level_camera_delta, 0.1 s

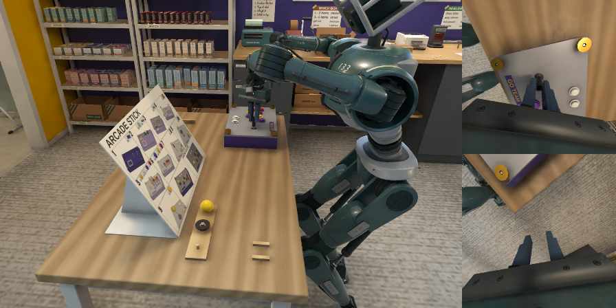R 208 450 1472, 0 100 0, -88 0 47, 29. L 88 473 1127, 0 100 0, -86 1 51, 13. Base. Camera 572, 0 49 87, 100 0 0

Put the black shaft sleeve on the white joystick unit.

L500506500500500500487 B500500500
